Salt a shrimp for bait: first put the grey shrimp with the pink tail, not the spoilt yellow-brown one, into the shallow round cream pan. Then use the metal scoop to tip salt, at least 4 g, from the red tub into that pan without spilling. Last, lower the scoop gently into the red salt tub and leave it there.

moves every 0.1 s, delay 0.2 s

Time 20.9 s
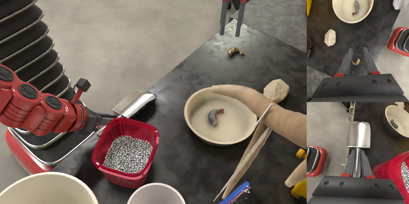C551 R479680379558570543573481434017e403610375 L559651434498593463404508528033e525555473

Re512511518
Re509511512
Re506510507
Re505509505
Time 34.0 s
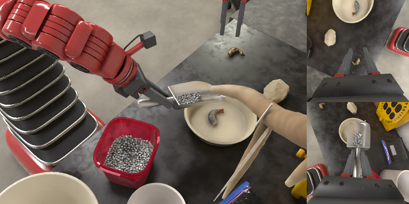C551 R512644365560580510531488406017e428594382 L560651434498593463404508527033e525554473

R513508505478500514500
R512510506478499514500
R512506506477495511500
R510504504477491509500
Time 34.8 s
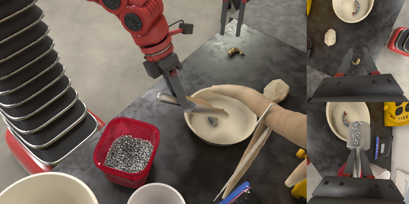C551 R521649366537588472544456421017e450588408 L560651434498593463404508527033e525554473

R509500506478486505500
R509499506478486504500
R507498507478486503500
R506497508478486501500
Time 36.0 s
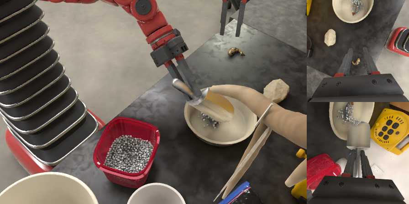C551 R528649373550557434570429492017e445606427 L560651434497593463404508528033e525555473

R497501515477488496500
R496502516477489496500
R495503516477489496500
R495504515478489496500
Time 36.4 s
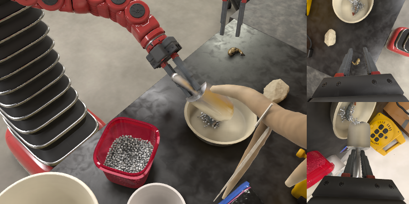C551 R528649377560539430568429519017e438615431 L560651434498593463404508528033e525555473

R496503512484492497500
R497500508490495498500
hold
R498498501
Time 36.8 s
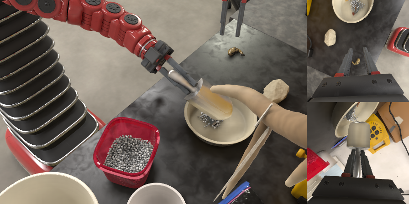C551 R528651381569520430562434542017e432623434 L560651434498593463404508528033e525555473

hold
R498498500500500500500
hold
hold
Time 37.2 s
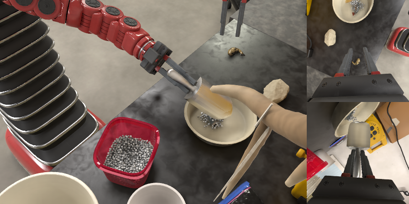C551 R528651382570516431561435546017e432624435 L560651434498593463404508528033e525555473

hold
hold
hold
R497497500
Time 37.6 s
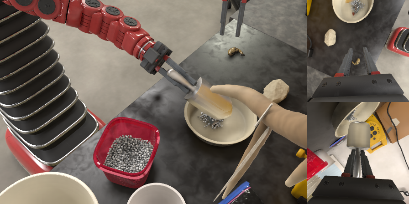C551 R528651382570517431561435546017e432624435 L560651434498593463404508527033e525555473

hold
hold
R497497499
hold
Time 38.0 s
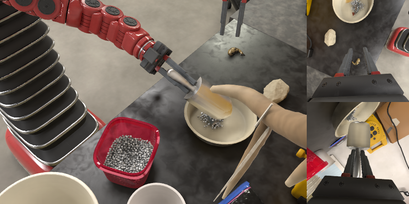C551 R527651382570517431561435546017e432624434 L560651434498593463404508528033e525555473

hold
hold
hold
hold
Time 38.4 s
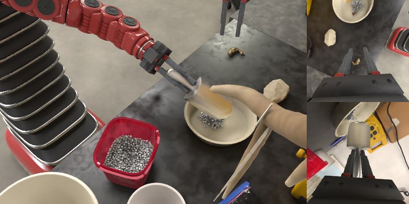C551 R527651382570517431561435546017e431624434 L560651434498593463404508528033e525555473

hold
R497496499501501500500
R493487493506504501500
R489478488512508502500
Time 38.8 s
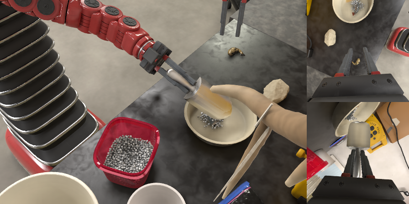C551 R527651382570517431561435546017e431624434 L560651434498593463404508528033e525555473

R486471485516510503500
R484470484519511504500
R484470483520512505500
R484469483521512505500
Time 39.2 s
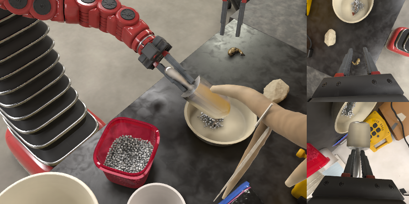C551 R525646379565525428565432535017e431621430 L560651434497593463404508528033e525555473

R483469483521513506500
R482469482521513505500
R481471481521513505500e520460479
R480473479521513505500
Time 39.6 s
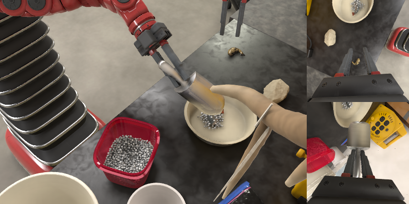C551 R520637374553545428572431510017e433613423 L560651434497593463404508528033e525555473

R479475479521513505500
R476478478521513505500
R472480476521513505500
R466483472521514505500
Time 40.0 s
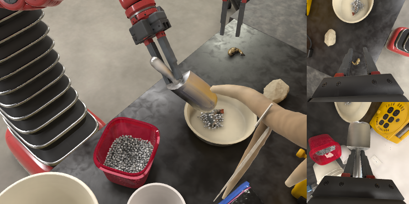C551 R514629368541563434575436485017e439601416 L560651434498593463404508528033e525555473

R462486470521514505500
R459489468521514505500
R456494467521513505500
R454496466521513505500e491467454
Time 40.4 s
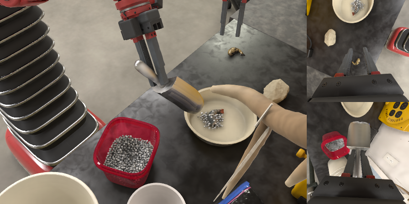C551 R505624360528579445574446460017e441591406 L560651434498593463404508528033e525555473

R454498466521513505500e487464455
R452499466521514505500e486462461
R452499467521514505500e492462470
R452498468521514504500e498462474
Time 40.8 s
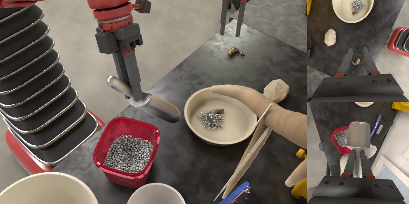C551 R491623349516591461570462440017e438582392 L560651434498593463404508527033e525554473

R451500469521514504500e504461476
R453501472520513504500e506460476
R464501481514509504500e507470481
R478500491e506482489
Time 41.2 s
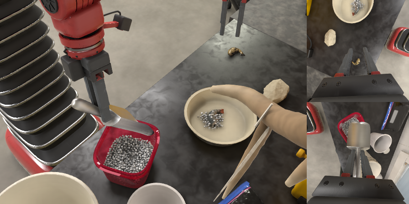C551 R476623338507598482560481422017e436570382 L560651434498593463404508528033e525554473

L498498500
hold
hold
R498499500
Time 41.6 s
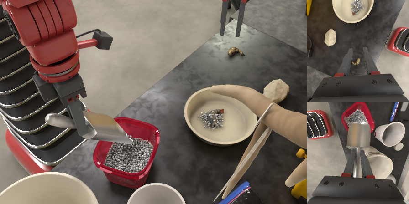C551 R468624334503600494554493416017e437562378 L560651434498593463404508527033e525554473

hold
hold
R498499500
R498500500
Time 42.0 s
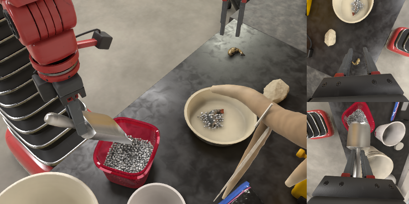C551 R468624334503600494554493416017e437562378 L560651434498593463404508527033e525554473

hold
hold
hold
R499511501500500501500e507501502
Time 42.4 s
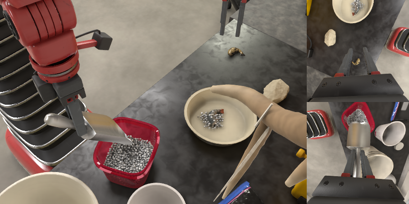C551 R468624334503600494554493416017e437562378 L560651434498593463404508528033e525554473

R499523501499500503500e512504505
R500533502498500504500e517501510
R500535503497500504500e516505510
R501534504497500503500e514508508
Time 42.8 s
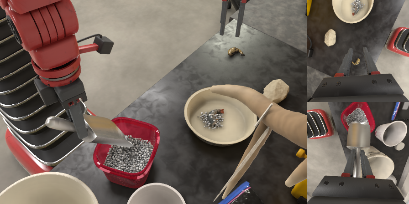C551 R468627334502600494554494416017e438563378 L559651434498593463404508527033e525554473

R502531504e511513504
R503527504499500501500e506510501
R504521504e507509499
R505518505501500499500
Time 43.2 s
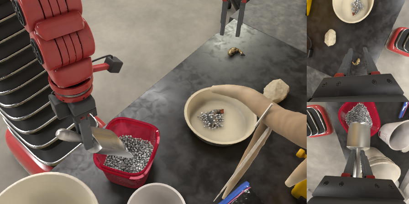C551 R469639334497600492555494416017e442565381 L560651434498593463404508527033e525554473

R506517505501500498500
R504516504501500497500
R503515504501500496500
R500512502502500495500
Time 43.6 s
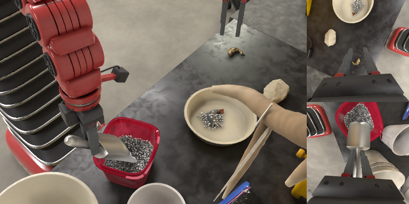C551 R471646335497600492554495416017e444567381 L560651434498593463404508527033e525554473

R498510500503500495500
R496507500
hold
hold
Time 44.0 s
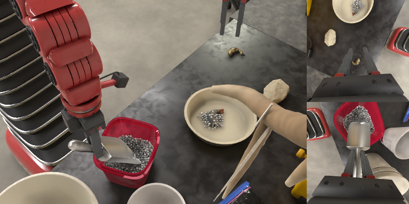C551 R472650336502600494554494416017e443568380 L560651434498593463404508528033e525554473

hold
hold
hold
hold
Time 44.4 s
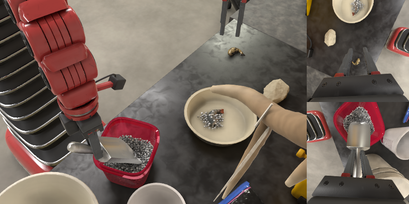C551 R471651336504600495554494416017e442567379 L560651434498593463404508528033e525555473

hold
R498499500500500500500
hold
hold
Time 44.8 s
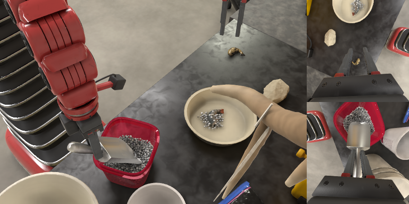C551 R471651336504600495554494416017e442567379 L560651434498593463404508527033e525555473

hold
hold
R498498500500500500500
hold
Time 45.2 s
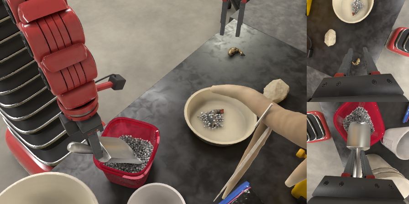C551 R471651336504600495554494416017e442567379 L560651434498593463404508527033e525554473

hold
hold
hold
hold
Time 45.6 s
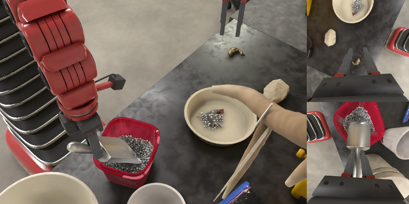C551 R471651336504600495553494416017e442567379 L560651434498593463404508528033e525554473

hold
hold
R498499501500500500519
hold
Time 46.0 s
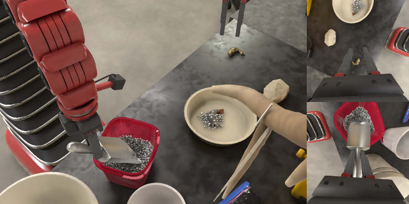C551 R471651336504600495553494416017e442567379 L560651434498593463404508528033e525554473

hold
hold
R499496500
R498485501499499500500
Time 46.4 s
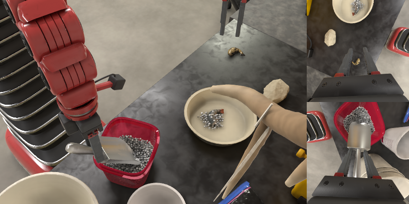C551 R471651336504600495553494416036e442567380 L560651434498593463404508527033e525554473

R497472502499499500507
R497458506
R497448512500500500519
R498440519
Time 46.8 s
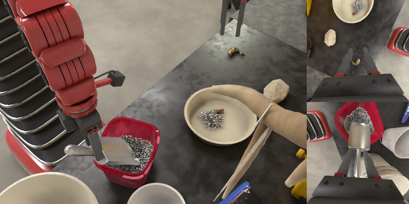C551 R471647336504600495554493416037e442565381 L560651434498593463404508527033e525554473

R497441523
R497456517
R496476511
hold
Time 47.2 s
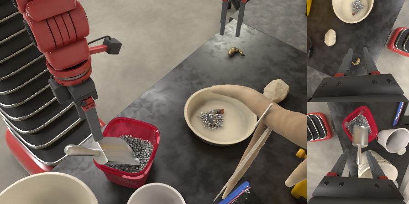C551 R471630340505600494554492416056e441557387 L560651434497593463404508528033e525554473

hold
hold
hold
hold
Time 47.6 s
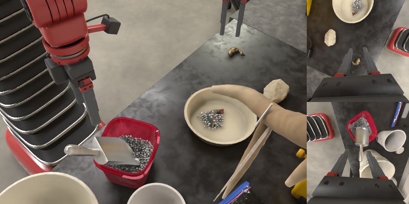C551 R471624343504600494554493416056e441555389 L560651434497593463404508528033e525555473

hold
R498499501
hold
R499499501
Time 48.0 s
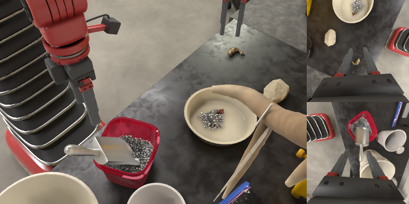C551 R471624343504600495554493416056e441555389 L560651434498593463404508527033e525554473

hold
hold
hold
hold
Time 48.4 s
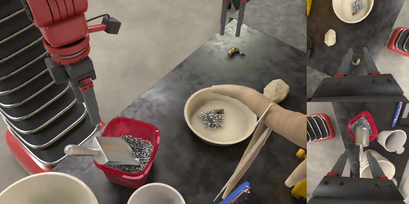C551 R471624343504600495554493416056e441555389 L560651434498593463404508528033e525554473

hold
hold
hold
hold
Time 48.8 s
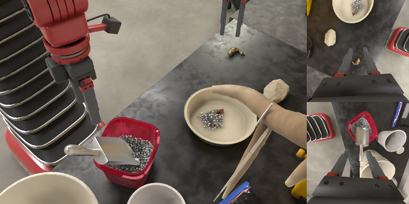C551 R471624343504600495554493416056e441555389 L560651434498593463404508528033e525554473

hold
hold
hold
hold
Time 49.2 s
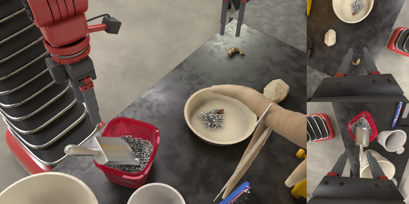C551 R471624343504600495554493416056e441555389 L560651434498593463404508528033e525554473

hold
hold
hold
hold
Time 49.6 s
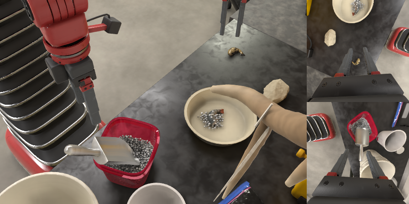C551 R471624343504600495554493416056e441555389 L560651434498593463404508528033e525554473

hold
hold
hold
hold
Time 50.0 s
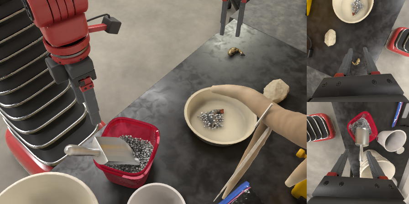C551 R471624343504600495554493416056e441555389 L560651434498593463404508528033e525554473

hold
hold
hold
hold
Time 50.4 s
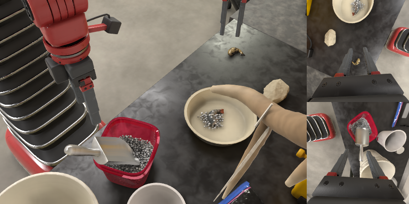C551 R471624343504600495554493416056e441555389 L560651434498593463404508528033e525554473

done
